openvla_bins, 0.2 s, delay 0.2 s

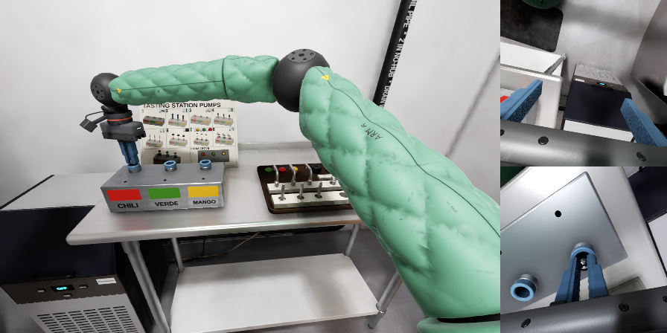R -380 -23 628, -1 89 46, -98 -10 19, 12. L -550 -5 310, -1 89 46, -99 4 -10, 110. Base. Head -6 27. Camera 1343, 1 -89 -46

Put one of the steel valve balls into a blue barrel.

128 128 128 128 128 128 64 128 128 128 128 128 128 255 128 128 128 128 128
